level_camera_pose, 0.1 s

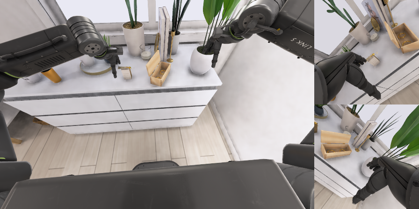R 215 251 403, 0 100 0, -7 0 100, 81, tips 13 -10 103, 18 89 104, 3 90 105, -11 90 102, -24 88 86. L -188 310 410, 0 100 0, 7 0 -100, 81, tips 13 10 103, 18 -89 104, 3 -90 105, -11 -90 102, -24 -88 86. Camera 491, 0 83 56, 100 0 0
R554563351500600500493500600081t500500500i500500500m500500500r500500500l500500500 L453577353500600500507500400081t500500500i500500500m500500500r500500500l500500500

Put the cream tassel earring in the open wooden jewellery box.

R554564351500600500493500600081 L453579353500600500507500400081
